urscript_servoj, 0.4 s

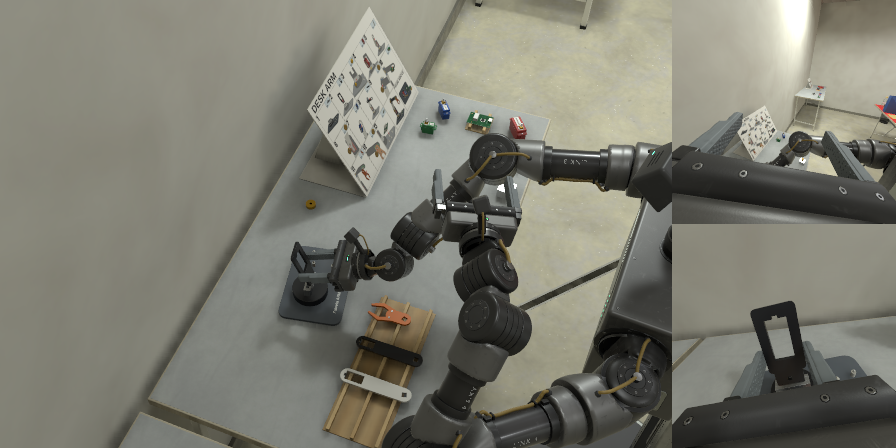R joints 87 -7 -124 63 -12 -49 -47, 764 87 110, 93 23 -29, 24 -97 0, 51. L joints 102 50 -32 130 -57 7 -55, 403 119 604, 42 -91 -7, -90 -40 -15, 110. Torso joints 690. Base. Camera 176 1032 1657, 30 -55 -78, -90 -43 -3
servoj([1.5183, -0.1242, -2.1619, 1.1053, -0.2174, -0.8589, -0.8259]) # right
rq_move(137) # right
servoj([1.7822, 0.8714, -0.5580, 2.2759, -0.9928, 0.1166, -0.9547]) # left
rq_move(0) # left
set_torso([0.690])
set_base([0.000, 0.000, 0.0000])

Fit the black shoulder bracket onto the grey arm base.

servoj([1.4947, -0.1414, -2.2307, 1.0800, -0.1109, -0.8984, -0.8471]) # right
rq_move(160) # right
set_base([0.000, 0.000, -0.0002])
